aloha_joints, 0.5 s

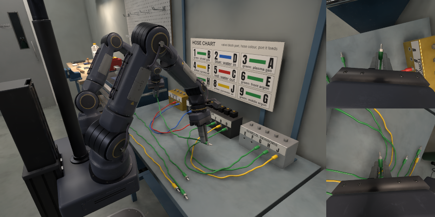R joints -25 35 -19 103 -33 58 95, 447 -227 105, -6 -34 -94, -90 -39 20, 12. L joints 1 37 -15 85 -37 50 81, 543 401 106, 10 33 -94, 95 -31 0, 12. Torso joints 530. Base. Camera -25 -769 575, 43 81 -41, 87 -49 -7
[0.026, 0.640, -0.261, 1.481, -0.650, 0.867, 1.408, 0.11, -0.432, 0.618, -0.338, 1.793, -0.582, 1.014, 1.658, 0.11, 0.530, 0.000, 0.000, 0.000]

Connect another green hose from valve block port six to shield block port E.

[-0.108, 0.706, -0.167, 1.463, -0.692, 0.846, 1.265, 0.00, -0.338, 0.648, -0.267, 1.690, -0.644, 0.908, 1.342, 0.00, 0.530, 0.000, 0.000, 0.000]
